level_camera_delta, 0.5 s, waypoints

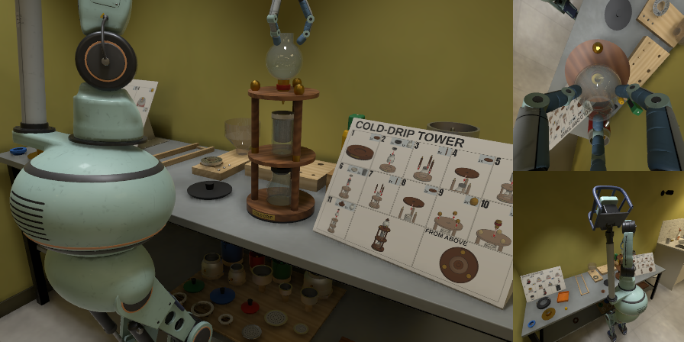R 69 21 1014, 1 100 2, 54 -2 84, 56, tips 0 -36 146, 31 18 146, -31 17 146. Base. Camera 473, 0 34 94, 100 0 0

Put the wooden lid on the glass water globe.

R500492500500500500505t500498501i503501500m498502500 B500500500
